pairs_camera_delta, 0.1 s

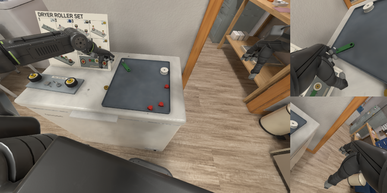R 337 -99 352, 0 59 81, 30 -77 56, 81, tips 13 -10 103, 18 89 104, 3 89 105, -11 90 102, -24 88 86. L -209 -176 609, 0 61 80, -58 65 -50, 25, tips 13 -13 91, 13 -66 92, 5 -36 62, -8 -34 55, -19 -33 49. Base. Camera 1318, 0 -59 -81

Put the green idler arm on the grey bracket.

R: position x=+0 y=+0 z=+0 rotation rx=+0.0 ry=-0.1 rz=+0.1 | L: position x=+46 y=-47 z=+52 rotation rx=+0.9 ry=+6.7 rz=+8.7 grip=+1 thumb thumb_x=+0 thumb_y=+0 thumb_z=+0 middle middle_x=+0 middle_y=+0 middle_z=+0 ring ring_x=+0 ring_y=+0 ring_z=+0 little little_x=+0 little_y=+0 little_z=-1 | base forward=+0 left=+0 turn_left=+0.0
